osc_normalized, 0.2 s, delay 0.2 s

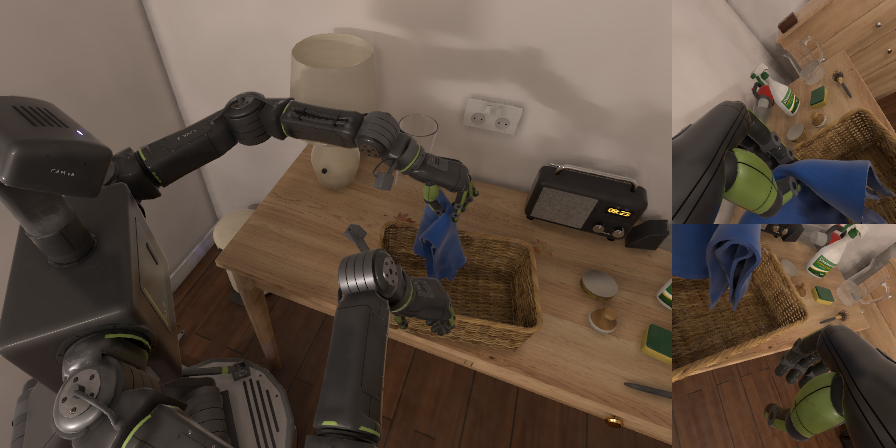R 511 -214 221, -1 -1 -100, 100 -5 -1, 30, tips 14 25 124, 21 69 125, 4 70 125, -13 70 122, -27 72 109. L 662 -74 295, 26 -19 -95, -79 52 -32, 3, tips 15 -28 123, 21 -47 124, 3 -46 125, -12 -47 121, -28 -88 110. Camera 263 -506 863, 23 64 -73, 93 -36 -3

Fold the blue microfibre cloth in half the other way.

[0.000, 0.000, 0.000, 0.000, 0.000, 0.000, 0.38, 0.000, 0.000, 0.000, 0.000, 0.000, 0.000, 0.000, 0.000, 0.000, 0.000, 0.000, 0.000, 0.000, 0.000, 0.000, 0.017, -0.010, -0.040, 0.001, 0.004, -0.001, 1.00, 0.000, 0.000, 0.000, 0.000, 0.000, 0.000, 0.000, 0.000, 0.000, 0.000, 0.000, 0.000, 0.000, 0.000, 0.000]
